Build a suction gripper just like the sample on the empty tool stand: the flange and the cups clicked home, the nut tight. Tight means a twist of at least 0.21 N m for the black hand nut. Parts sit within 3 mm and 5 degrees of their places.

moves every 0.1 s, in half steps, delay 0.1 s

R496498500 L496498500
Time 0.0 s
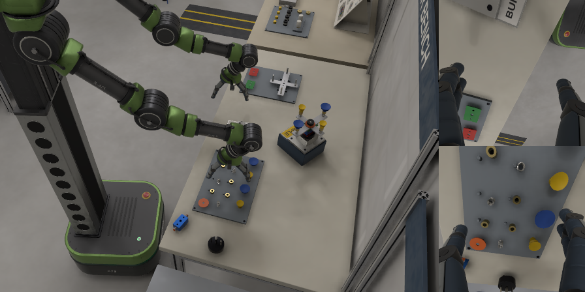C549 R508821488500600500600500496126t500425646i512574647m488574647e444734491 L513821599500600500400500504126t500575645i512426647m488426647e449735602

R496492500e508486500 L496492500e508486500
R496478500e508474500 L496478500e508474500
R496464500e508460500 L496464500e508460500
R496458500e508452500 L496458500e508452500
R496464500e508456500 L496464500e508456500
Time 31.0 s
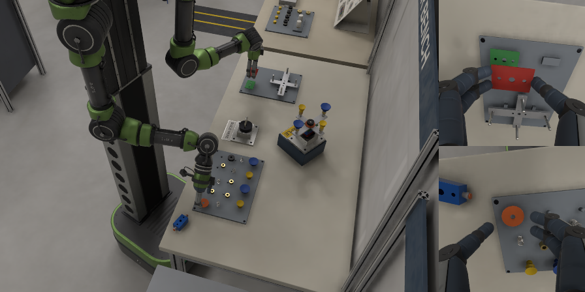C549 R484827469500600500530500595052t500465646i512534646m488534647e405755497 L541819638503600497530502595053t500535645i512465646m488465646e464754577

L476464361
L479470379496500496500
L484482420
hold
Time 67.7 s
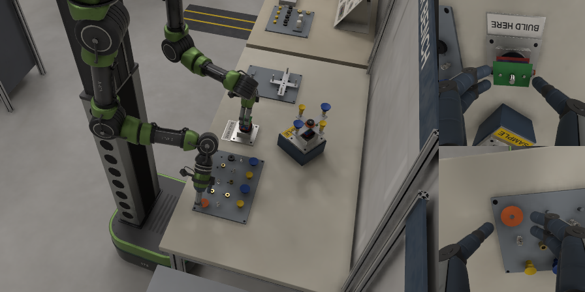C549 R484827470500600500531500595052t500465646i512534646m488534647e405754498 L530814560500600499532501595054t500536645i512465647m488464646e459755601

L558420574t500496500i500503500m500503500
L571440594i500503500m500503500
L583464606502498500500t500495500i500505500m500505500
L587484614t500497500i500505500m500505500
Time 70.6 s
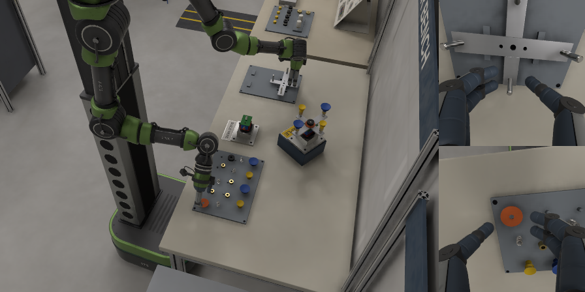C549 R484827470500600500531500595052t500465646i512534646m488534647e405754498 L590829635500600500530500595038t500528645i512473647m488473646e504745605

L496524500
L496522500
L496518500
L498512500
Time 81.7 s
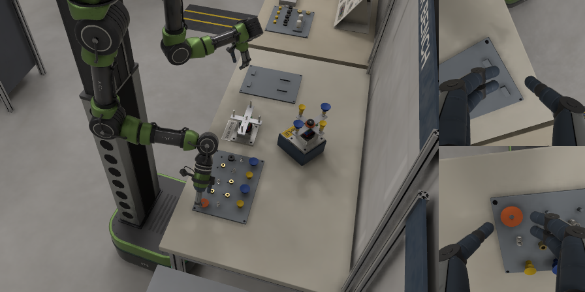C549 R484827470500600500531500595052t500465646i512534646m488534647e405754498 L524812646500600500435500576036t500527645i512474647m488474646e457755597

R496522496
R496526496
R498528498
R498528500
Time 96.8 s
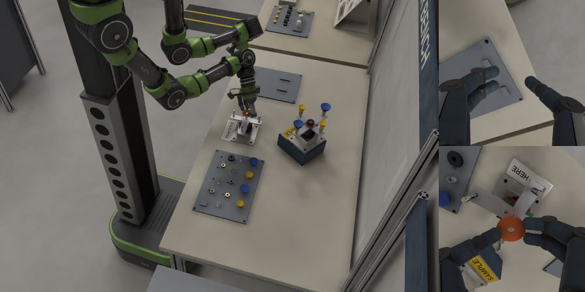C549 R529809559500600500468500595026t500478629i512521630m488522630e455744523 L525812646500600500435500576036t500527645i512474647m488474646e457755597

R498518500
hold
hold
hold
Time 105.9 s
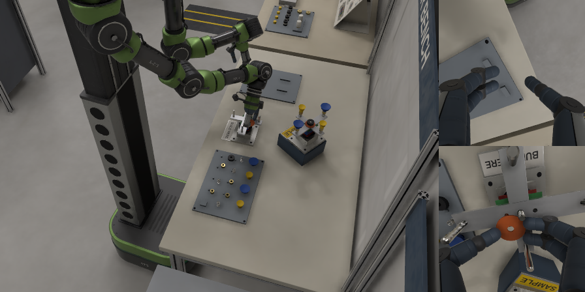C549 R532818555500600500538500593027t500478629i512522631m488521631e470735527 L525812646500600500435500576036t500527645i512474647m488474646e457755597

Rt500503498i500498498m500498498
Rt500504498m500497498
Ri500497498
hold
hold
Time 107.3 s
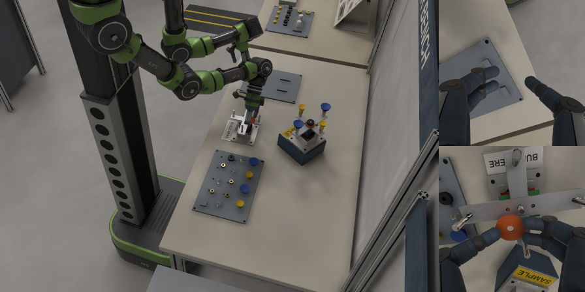C549 R533814555500600500533500594027t500477630i512522631m488521631e468737526 L525812646500600500435500576036t500527645i512474647m488474646e457755597

R494490500500466500500
R492494504500464500500
R492496508500466500500
R490500512500466498500
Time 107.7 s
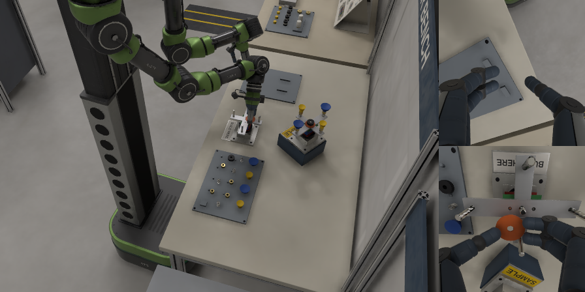C549 R532812556499600501515500599027t500477630i512522631m488521631e465739526 L525812646500600500435500576036t500527645i512474647m488474646e457755597

R488500514500466498500
R488500514500466498500
R488500514500466500500
R488500512500466500500
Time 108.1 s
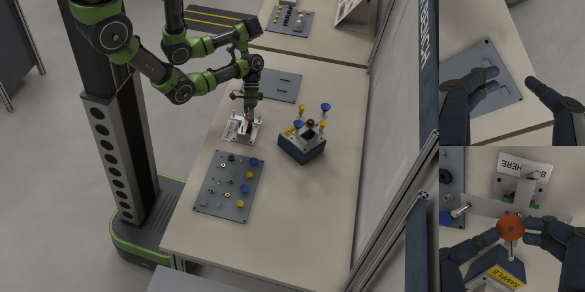C549 R531812558500600500494500600027t500477630i512522631m488521631e461741525 L525812646500600500435500576036t500527645i512474647m488474646e457755597

R488500514500466500500
R488500512500468500500
R488500512500470498500
R490500510500478498500
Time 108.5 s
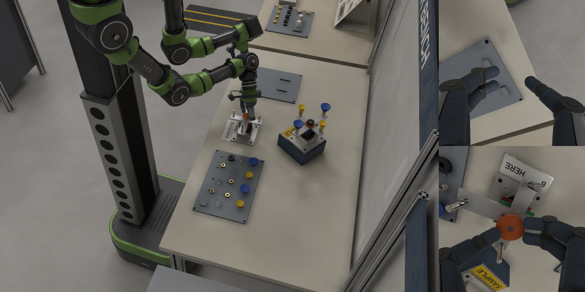C549 R529813560499600500476500597027t500477630i512522631m488521631e458743525 L525812646500600500435500576036t500527645i512474647m488474646e457755597

hold
R496500502500494500500
hold
hold
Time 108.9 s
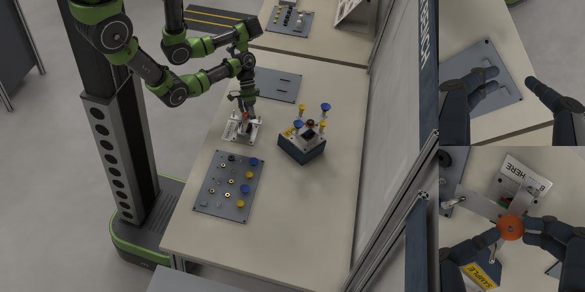C549 R529813561500600500470500595027t500477630i512522631m488521631e456743525 L525812646500600500435500576036t500527645i512474647m488474646e457755597

R498498498
hold
R496500498498502502500
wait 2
R498500500498500502500
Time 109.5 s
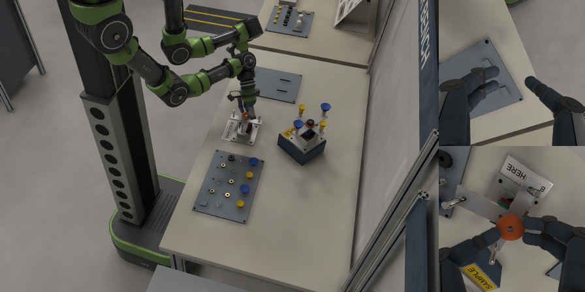C549 R529813561499600499470500596027t500477630i512522631m488521631e457743525 L525812646500600500435500576036t500527645i512474647m488474646e457755597

hold
hold
hold
hold
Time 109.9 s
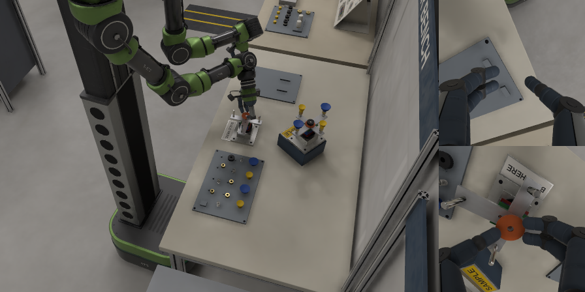C549 R529813561498600498470501595027t500477630i512522631m488521631e458742526 L525812646500600500435500576036t500527645i512474647m488474646e457755597

R496498498498500500500
R498500498
R498502498
R498506500
R496508500
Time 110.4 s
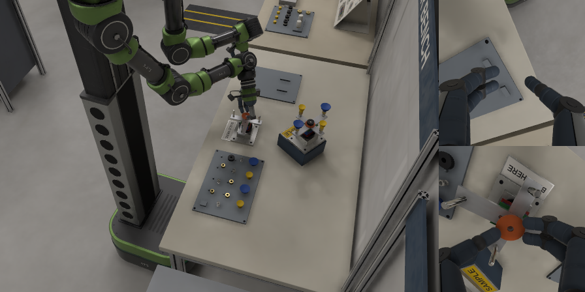C549 R529814561498600497470502595027t500477630i512522631m488521631e458742526 L525812646500600500435500576036t500527645i512474647m488474646e457755597

R496508500
R496506498
hold
hold
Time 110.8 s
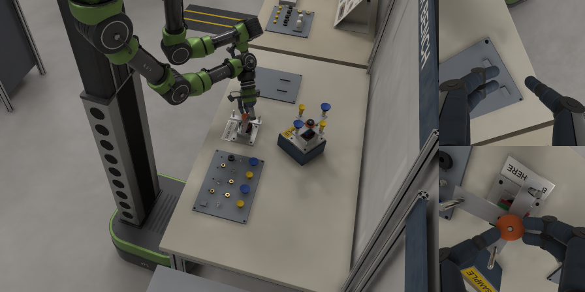C549 R529815561498600497470502595027t500477630i512522631m488521631e458742526 L525812646500600500435500576036t500527645i512474647m488474646e457755597

hold
R498504500t500504498i500498499m500498500
R498510498
R498512498
R498512498t500503499m500499500
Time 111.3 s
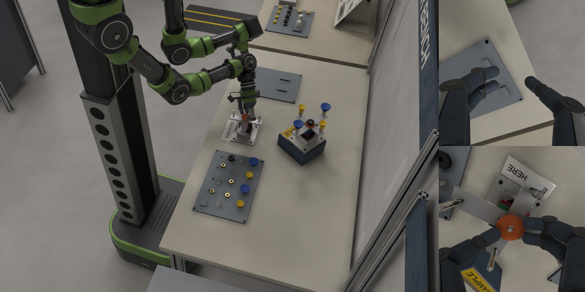C549 R529816561498600497470502595027t500477629i512522631m488521631e458742527 L525812646500600500435500576036t500527645i512474647m488474646e457755597

Rt500501500i500499500
Rt500499500i500501500m500501500
Rt500497500i500502500m500502500
Rt500496500i500504500m500504500
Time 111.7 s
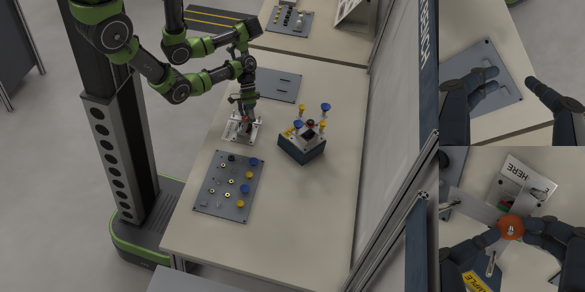C549 R529817561498600497470502595027t500477630i512522631m488521632e459741527 L525812646500600500435500576036t500527645i512474647m488474646e457755597

Rt500493500i500507500m500508499
hold
hold
hold
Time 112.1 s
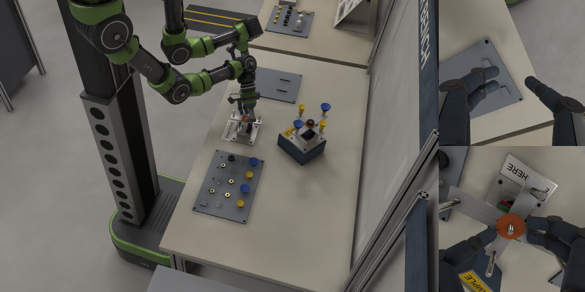C549 R529817561498600497470502595040t500471630i512528631m488527631e459741527 L525812646500600500435500576036t500527645i512474647m488474646e457755597

Ri500500499
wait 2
R496468500
R496438498
R496412496
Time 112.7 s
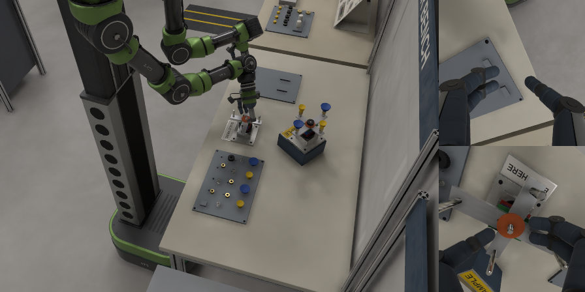C549 R529815561498600497470502595042t500470630i512529630m488529631e459742527 L525812646500600500435500576036t500527645i512474647m488474646e457755597

R490408488
R479428455
R462454421
R449480391
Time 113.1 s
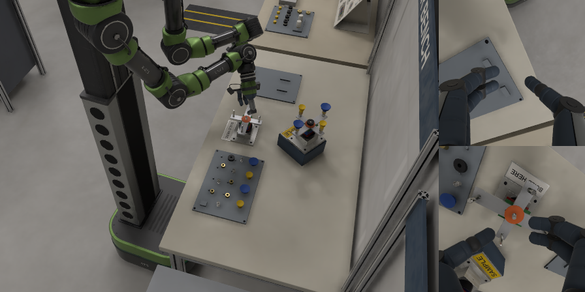C549 R526801556498600498470502595042t500470630i512529630m488529631e453746521 L525812646500600500435500576036t500527645i512474647m488474646e457755597

R441492378
R439498372
R443498380
R458498413
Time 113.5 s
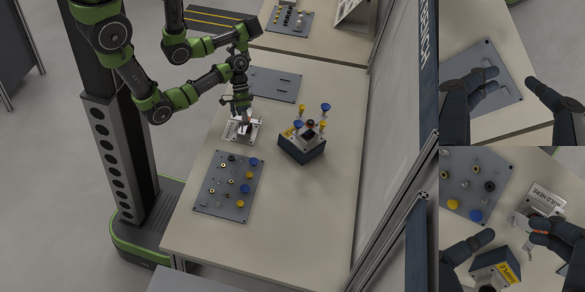C549 R519800539498600498470501595042t500470630i512529630m488529631e444751512 L524812646500600500435500576036t500527645i512474647m488474646e457755597

hold
hold
hold
hold
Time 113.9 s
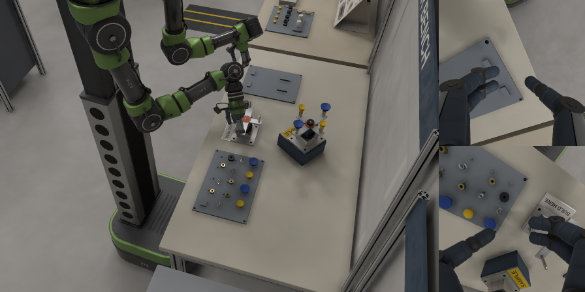C549 R515800530498600498470502595042t500470630i512529630m488529631e436753505 L525812646500600500435500576036t500527645i512474647m488474646e457755597

hold
R496500498t500498502i500502502m500501502
Rt500488510i500511510m500511510
Rt500472516i500528516m500527516
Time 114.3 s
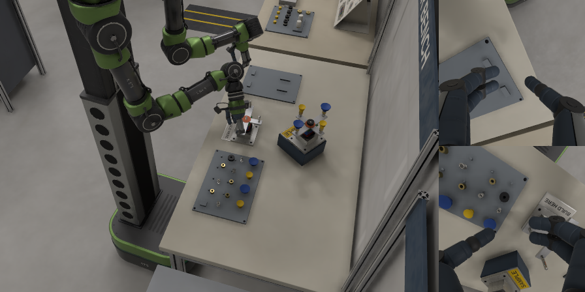C549 R515800530498600497470502595045t500468631i512530632m488530632e436753505 L525812646500600500435500576036t500527645i512474647m488474646e457755597

Rt500463514i500534514m500534514
Rt500469507i500529507m500528507
Rm500515501
Rt500492499i500510499m500510499
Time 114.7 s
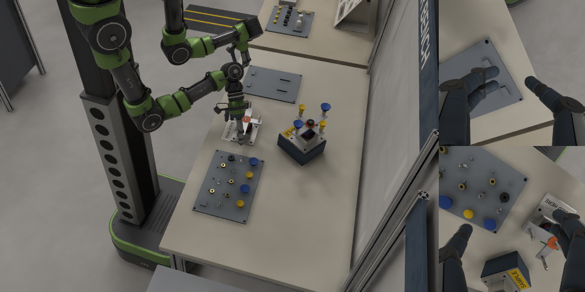C549 R515801530498600497470502595121t500429647i512567648m488567648e436753505 L525812646500600500435500576036t500527645i512474647m488474646e457755597

Rt500497499i500505499
hold
R496500498t500508500i500491500m500491500
R496504496t500512500i500488500m500488500
R494508492i500489499m500489499
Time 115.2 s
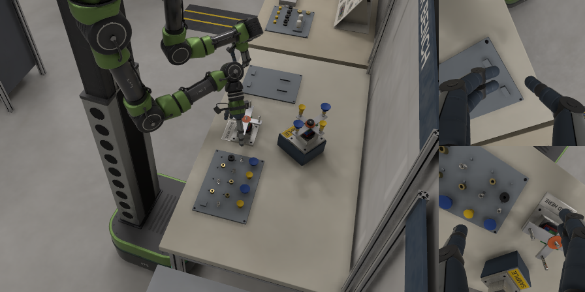C549 R515801530498600497470502595122t500429646i512568647m488569647e436753505 L525812646500600500435500576036t500527645i512474647m488474646e457755597

R494514490t500510499i500490499m500490499
R492518488502500498500t500510500i500489500m500489500
R492522486t500511499i500488500m500488500
R490524486t500511500i500487500m500488500
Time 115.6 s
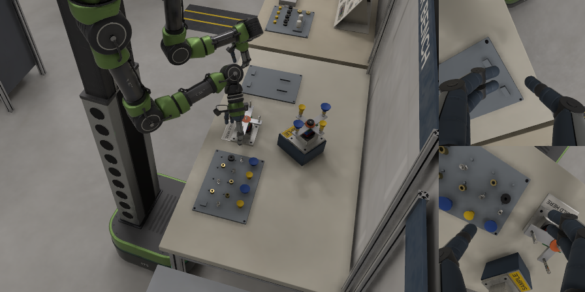C549 R514802529498600498470502595098t500441646i512556646m488557647e435754505 L525812646500600500435500576036t500527645i512474647m488474646e457755597

R492528486t500511500i500488500m500488500
R490532486t500512500i500488500m500488500
R490536484t500511500i500488500m500488500
R492536484502500498500t500512500i500488500m500488500
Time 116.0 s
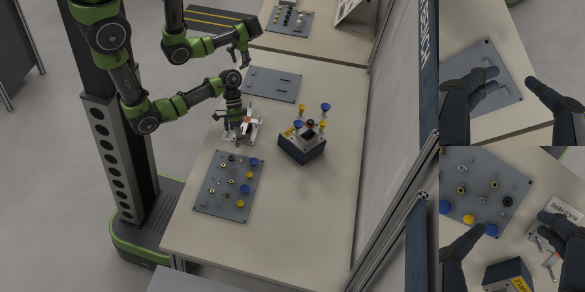C549 R513807527498600498470501595070t500455646i512542647m488542647e433754503 L525812646500600500435500576036t500527645i512474647m488474646e457755597

R492538486t500512500i500490500m500489500
R492536488t500505500i500495500m500495500
R492536490t500505500i500497500m500496500
R494534490t500503499i500497499m500497499
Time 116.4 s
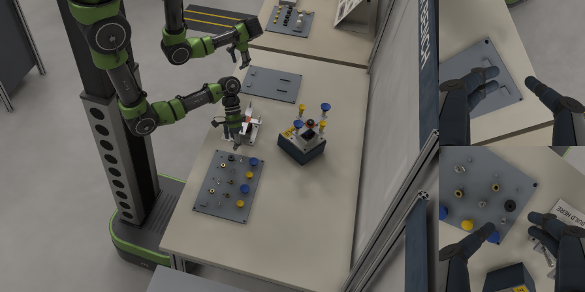C549 R512814525499600499470501595045t500468646i512530647m488530647e431754502 L525812646500600500435500576036t500527645i512474647m488474646e457755597

R494532492t500503500i500498500m500498500
R496530494t500503499i500497499m500497499
R496526496502500498500t500500501i500501500m500501500
R496524496t500500501i500501500m500501500
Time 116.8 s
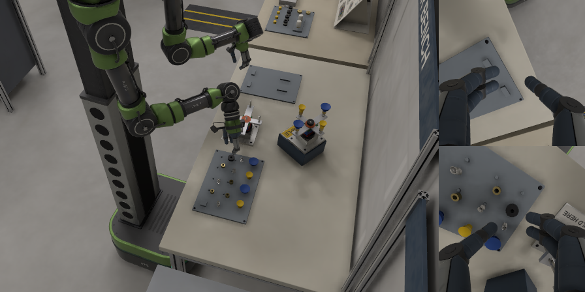C549 R512819524499600499470501595039t500471645i512527646m488527646e431754502 L525812646500600500435500576036t500527645i512474647m488474646e457755597

R496522496t500499500
R496520498
R498518498
R498516500
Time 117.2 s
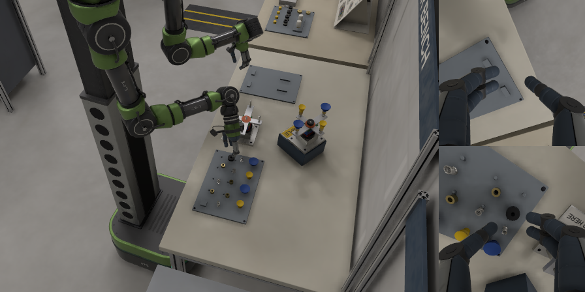C549 R512823523500600500470500595041t500471646i512528646m488528646e430754501 L525812646500600500435500576036t500527645i512474647m488474646e457755597

R498514500
R498512500
R496510498
hold
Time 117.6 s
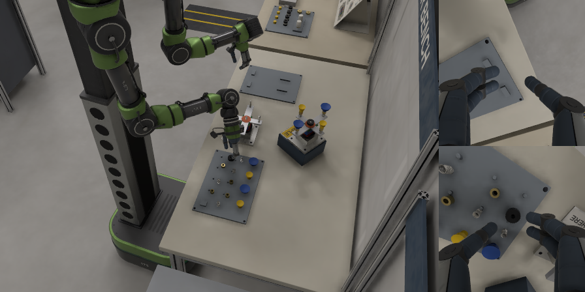C549 R512825523500600500470500595041t500470645i512528646m488528646e431754501 L525812646500600500435500576036t500527645i512474647m488474646e457755597

R498506498
hold
R498504500
hold
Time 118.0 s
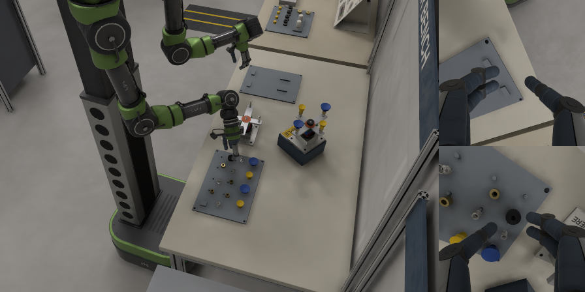C549 R512826523500600500470500595041t500470645i512528646m488528646e431754502 L525812646500600500435500576036t500527645i512474647m488474646e457755597

R496502500
hold
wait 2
R498506498
R498514498
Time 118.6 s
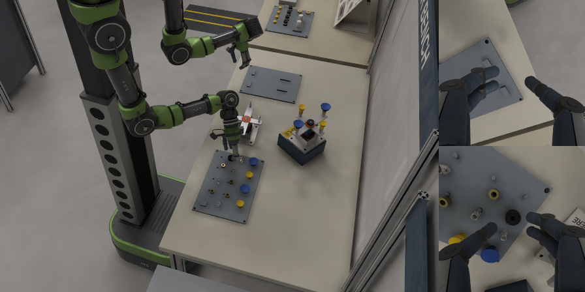C549 R512827523500600500470500595041t500470645i512528646m488528646e431754502 L525812646500600500435500576036t500527645i512474647m488474646e457755597

R500520500
R498524500
R498526500
R496528498
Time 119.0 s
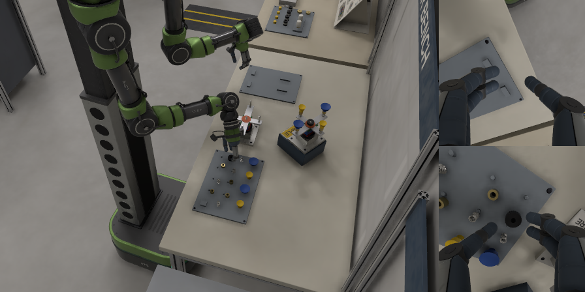C549 R512830523500600500470500595041t500470645i512528646m488528646e432754502 L525812646500600500435500576036t500527645i512474647m488474646e457755597

R498524500
R498518500
R498512500
R498508500
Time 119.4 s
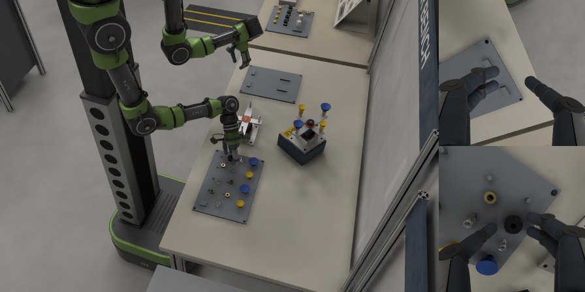C549 R512834523500600500470500595041t500470645i512528646m488528646e433754502 L525812646500600500435500576036t500527645i512474647m488474646e457755597

hold
R498502498
hold
Rt500504500i500497500m500496500
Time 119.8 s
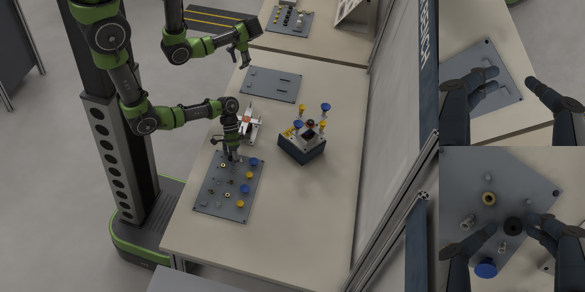C549 R512835523500600500470500595041t500470645i512528646m488528646e433754503 L525812646500600500435500576036t500527645i512474647m488474646e457755597

Rt500505500i500496500
Rm500496500
Rt500505500i500496500m500496500
Rt500504500i500496500m500496500
